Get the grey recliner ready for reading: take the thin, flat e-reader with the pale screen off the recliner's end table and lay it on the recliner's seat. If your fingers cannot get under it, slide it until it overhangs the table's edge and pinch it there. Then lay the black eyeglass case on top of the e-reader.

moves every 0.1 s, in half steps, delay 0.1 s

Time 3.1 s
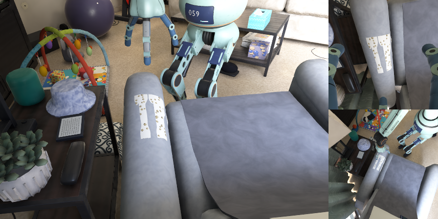C538 R487570412500600500585500447142t500418647i571541647m429541647e513460480

hold
R500504500
R500514500e500514500
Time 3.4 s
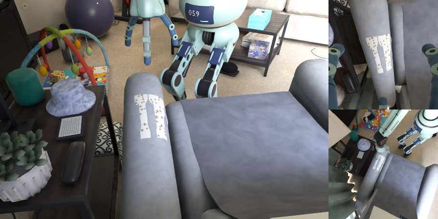C538 R487571412500600500585500447142t500418647i571541647m429541647e513460480

R500528500e498528499
R500540500e498538499
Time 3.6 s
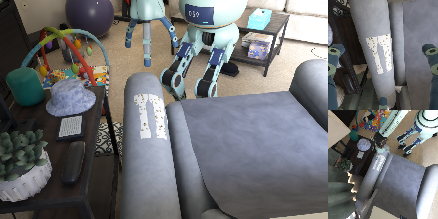C538 R487574412500600500585500447142t500418647i571541647m429541647e513463480

R500548500e498544496
R500560500e495550493
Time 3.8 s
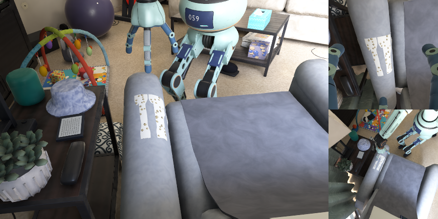C538 R487578412500600500585500447142t500418647i571541647m429541647e513465480

R499550497500500500500e496544495
R498542499e498540496
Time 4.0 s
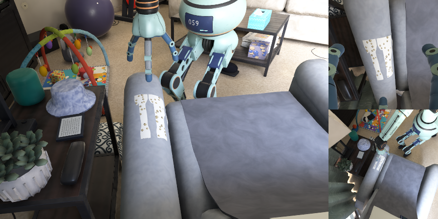C538 R487584412500600500585500447142t500418647i571541647m429541647e512471479

R500540500e497536498
R500540500e497534498
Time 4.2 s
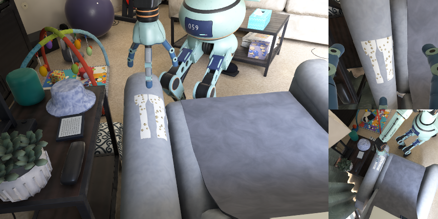C538 R487590412500600500585500447142t500418647i571541647m429541647e512477479

R500536500e497534498
R500538500e497536498
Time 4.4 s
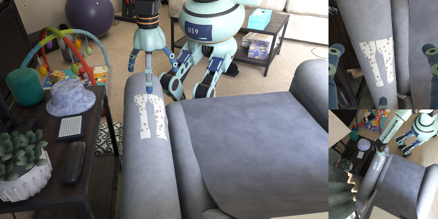C538 R487594412500600500585500447142t500418647i571541647m429541647e512481478

R500538500e497534498
R500536500e498532496
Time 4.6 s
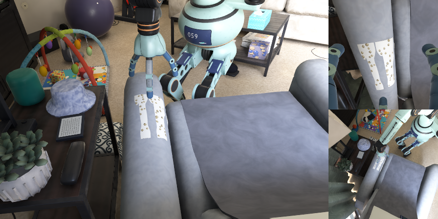C538 R487599412500600500585500447142t500418647i571541647m429541647e511485478

R500534500e498530496
R502536501e498530496
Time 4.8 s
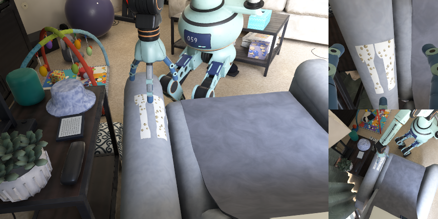C538 R487602412500600500585500447142t500418647i571541647m429541647e511487478

R502530501e498526499
R500522500e500520500
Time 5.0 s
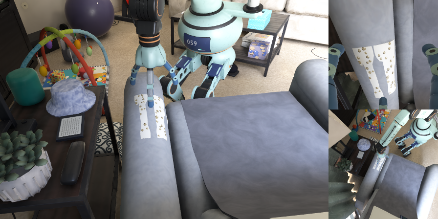C538 R487606412500600500585500447142t500418647i571541647m429541647e511490478

R500514500
hold
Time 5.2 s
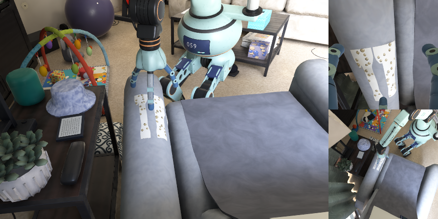C538 R487608412500600500585500447142t500418647i571541647m429541647e511493477

hold
hold
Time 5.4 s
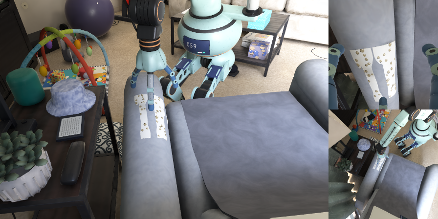C538 R487608412500600500585500447142t500418647i571541647m429541647e511493477

R484496496496512500500
R466492490489526499500
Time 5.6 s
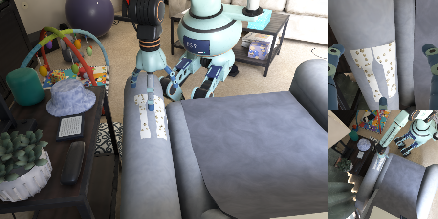C538 R486607412500600499583499444142t500418647i571541647m429541647e510493478

R450488487486538497500
R438484483482548495500
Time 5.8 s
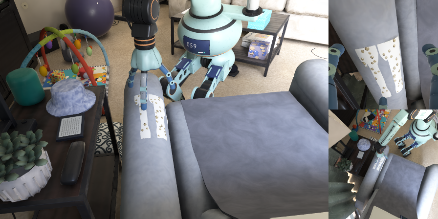C538 R481606410501600494574495433142t500418647i571541647m429541647e508492479

R433482480480554491500
R433482480481554489500t500505500i495497500m505497500
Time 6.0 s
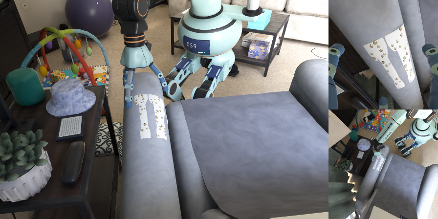C538 R473604408502599486558487420142t500418647i571541647m429541647e505493480

R430484481482552487500t500512500i490494500m510494500
R427484479480554486500i490494500m510494500
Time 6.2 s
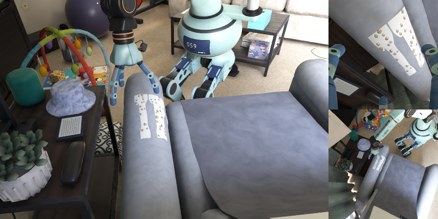C538 R468603406503598481545481413141t500421647i568539647m432539647e503493481

R431486479479554484500t500509499i491495499m509495499
R429488480479554481500t500506500i497498500m503498500
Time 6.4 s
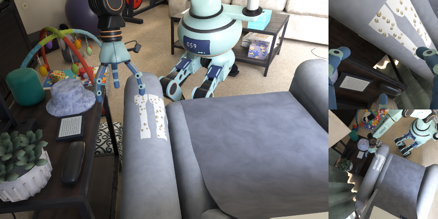C538 R458600403504596471519470406122t500431647i559534647m441534647e497495483

R429490480481550480500t500502500i500501500m500501500
R427492479481552477500t500503501i490494501m510494501
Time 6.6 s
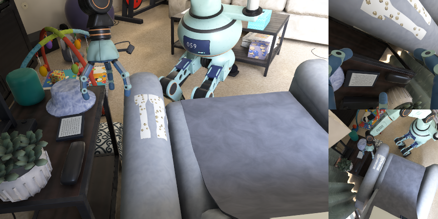C538 R452600401504594465503465406118t500433647i558533647m442533647e496496483

R428496477480552475500t500499500i498499500m502499500
R428500477481550473500t500505501i491495501m509495501
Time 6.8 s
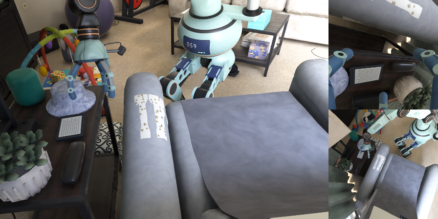C538 R444599399505590457481459411112t500434647i554531647m446531647e491500484

R430504478482546471500t500500499i504502499m496502499
R430510478483546470500
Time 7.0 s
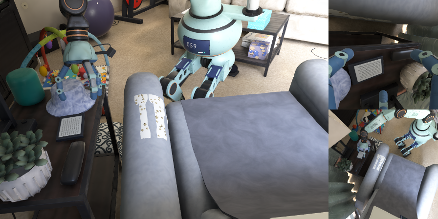C538 R434599395506586449456457421107t500436647i552530648m448530648e485508484

R433514480483544470500t500498499
R441518482484538472500
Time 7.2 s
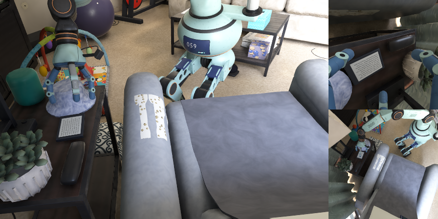C538 R426600393507582443438459433114t500434646i556532647m444532647e480515484

R453520485486530476500
R462520490489524480500
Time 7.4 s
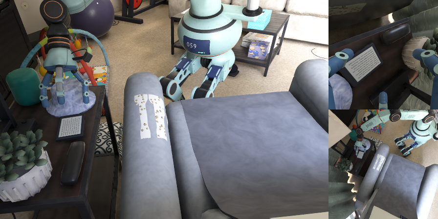C538 R421602391508578438427462443115t500434646i557533647m443533647e477523485

R473514491492518486500
R479510493494514490500
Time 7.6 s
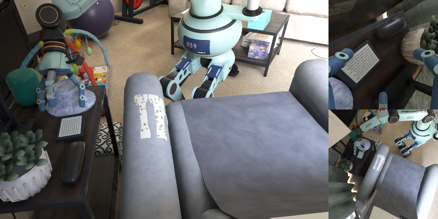C538 R418603391508576436422465449115t500434646i557533646m443533646e475526485

R489506496
R497504498498502499500
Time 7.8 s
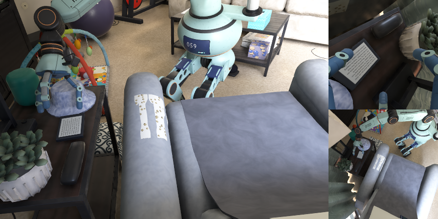C538 R416604390508575434418467453115t500434646i557533646m443533646e474530485

R500500500
hold
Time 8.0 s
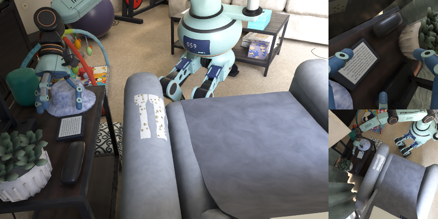C538 R416604390508575434418467453115t500434646i557533646m443533646e474530485

R503502499
R509510496500498500500
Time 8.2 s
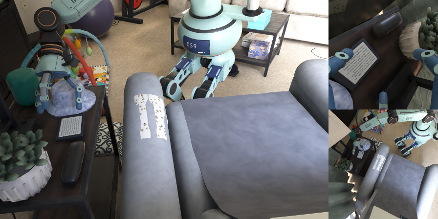C538 R417605390508574434418467453115t500434646i557533646m443533646e474530485

R517522494503496499500
R522532494504496500500
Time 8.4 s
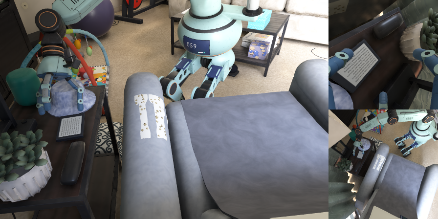C538 R418607389509575434419467452115t500434646i557533646m443533646e474531485

R522536494504494500500
R516536496
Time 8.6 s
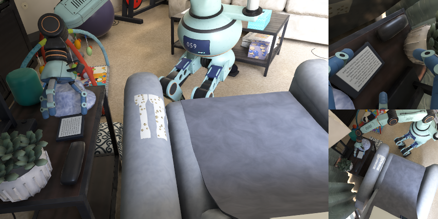C538 R421611389510576436420468449115t500434646i557533646m443533646e475533484

R508534498502498501500
R504532500
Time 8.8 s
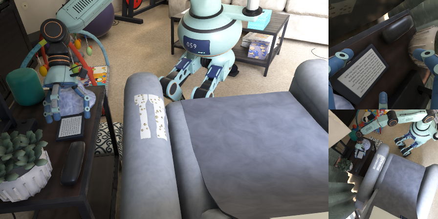C538 R422615388510577436420468449115t500434646i557533646m443533646e475535483

R500526500
R499518502
